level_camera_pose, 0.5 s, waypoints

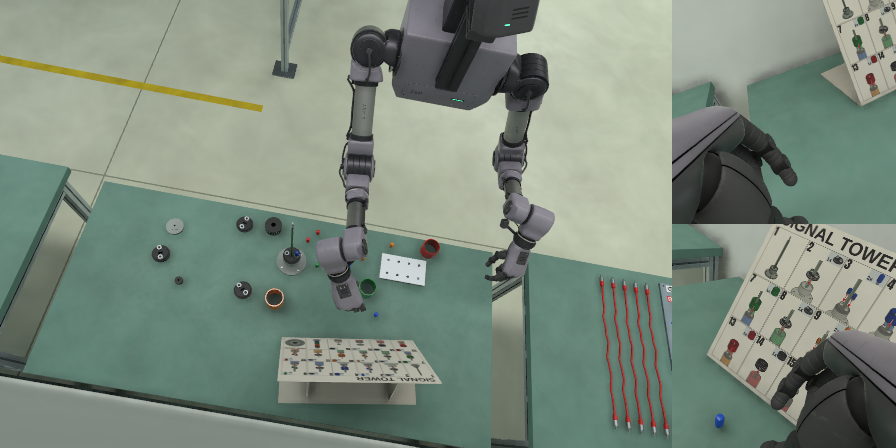R 197 1301 340, 29 95 11, 26 3 -97, 15, tips 15 26 125, 22 67 125, 5 43 74, -11 40 66, -27 38 59. L 616 1293 441, -30 95 5, 5 -4 100, 14, tips 15 -26 125, 22 -67 126, 5 -43 74, -11 -40 66, -27 -37 59. Base. Camera 1452, 9 91 41, 99 -10 0
R549825335529595511526503403015t500500500i500500500m500500500r500500500l500500500 L654823360470595505505496600014t500500500i500500500m500500500r500500500l500500500 B500500500

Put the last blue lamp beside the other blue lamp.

R560845325530595509525502403014t501501499l500500501
